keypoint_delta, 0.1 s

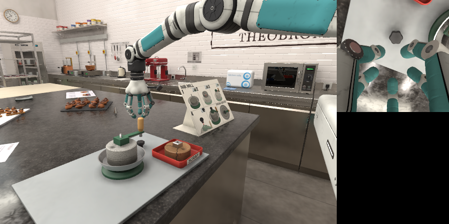R -131 238 827, 1 100 0, -93 1 -37, 47, tips 0 -32 147, 30 -10 146, 18 26 147, -19 25 146, -30 -10 147. Camera 411, 0 27 96, 100 1 0

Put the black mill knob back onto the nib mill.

R500515499500501509499500490t500500500i500500500m501501500r500500500l499500500
